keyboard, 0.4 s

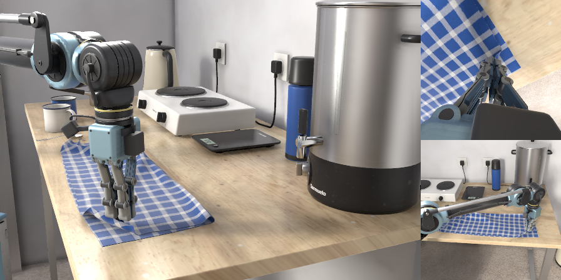R -159 349 819, 1 100 1, -41 2 -91, 2. Camera 1273, 0 26 96, 100 0 0

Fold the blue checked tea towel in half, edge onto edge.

> a4 r8 s21 k1 x2
